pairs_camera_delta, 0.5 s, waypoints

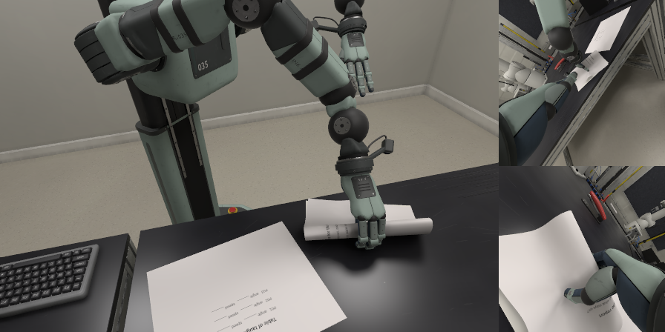R 219 125 542, 9 82 57, 10 56 -82, 39, tips 12 14 104, 18 65 106, 3 64 105, -10 64 102. L 243 -202 710, 9 80 60, -1 -60 80, 24, tips 47 -87 62, 22 -121 81, 4 -126 89, -15 -122 82. Camera 1258, -9 -79 -60

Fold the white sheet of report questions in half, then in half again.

R: position x=+0 y=+6 z=-7 rotation rx=+0.0 ry=+0.0 rz=+0.1 grip=+16 thumb thumb_x=+0 thumb_y=-9 thumb_z=-1 index index_x=+0 index_y=+4 index_z=+0 middle middle_x=+0 middle_y=+7 middle_z=+0 ring ring_x=+0 ring_y=+7 ring_z=+0 | L: position x=+0 y=+0 z=+0 grip=+1 thumb thumb_x=+0 thumb_y=-1 thumb_z=+0 index index_x=+0 index_y=+0 index_z=+0 middle middle_x=+0 middle_y=-3 middle_z=-4 ring ring_x=+0 ring_y=+0 ring_z=+0
